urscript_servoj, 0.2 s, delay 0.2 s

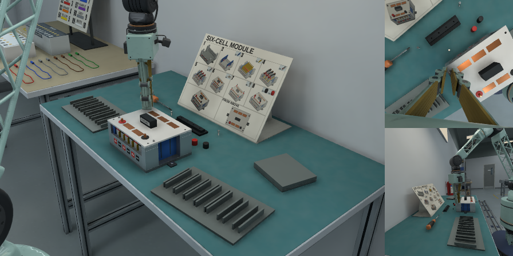R joints 58 29 102 -2 49 74, 412 -628 115, -2 0 -100, -75 66 2, 15. Torso joints 10. Camera -680 3 668, 71 -53 -46, -60 -80 0
servoj([1.0138, 0.5129, 1.7858, -0.0297, 0.8546, 1.2966])
rq_move(233)
set_torso([0.010])

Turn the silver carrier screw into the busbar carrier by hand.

servoj([1.0369, 0.4934, 1.8226, -0.0046, 0.8245, 1.2562])
rq_move(239)
